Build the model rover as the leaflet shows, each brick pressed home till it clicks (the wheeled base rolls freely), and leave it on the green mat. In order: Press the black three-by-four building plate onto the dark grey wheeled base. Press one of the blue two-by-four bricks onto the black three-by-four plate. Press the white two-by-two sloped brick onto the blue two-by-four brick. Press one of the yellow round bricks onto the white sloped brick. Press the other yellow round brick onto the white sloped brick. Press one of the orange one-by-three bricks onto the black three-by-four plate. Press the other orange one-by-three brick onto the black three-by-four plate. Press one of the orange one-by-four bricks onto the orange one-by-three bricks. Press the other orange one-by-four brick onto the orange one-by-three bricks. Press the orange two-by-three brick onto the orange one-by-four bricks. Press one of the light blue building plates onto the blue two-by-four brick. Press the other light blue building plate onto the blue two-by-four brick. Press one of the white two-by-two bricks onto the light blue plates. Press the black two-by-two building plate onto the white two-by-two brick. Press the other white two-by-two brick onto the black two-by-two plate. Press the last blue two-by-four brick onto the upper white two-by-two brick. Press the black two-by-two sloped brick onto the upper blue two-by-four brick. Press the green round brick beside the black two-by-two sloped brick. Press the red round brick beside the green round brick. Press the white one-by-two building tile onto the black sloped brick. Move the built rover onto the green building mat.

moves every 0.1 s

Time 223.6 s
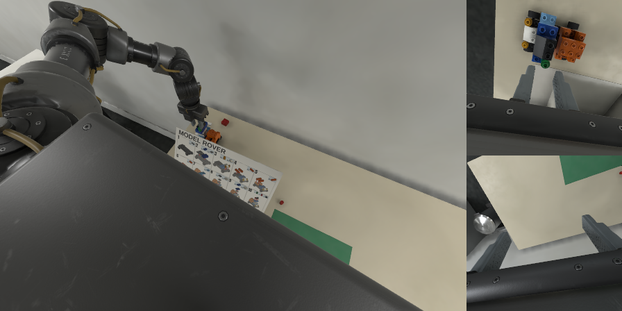C562 R641572235500600500415500553110e620480179 L460666376501600501591500458029e413560360 E532562

hold
hold
B504500500
B517500500
B532500500
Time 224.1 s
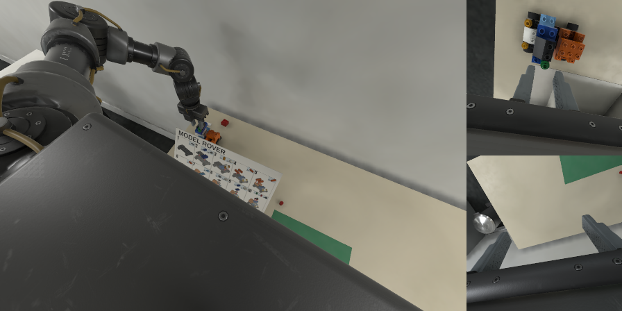C562 R641572236500600501415500553110e621480181 L461666377501600502591500458029e414561362 E532562

B542500499
B542500499
B532500499
B516500500
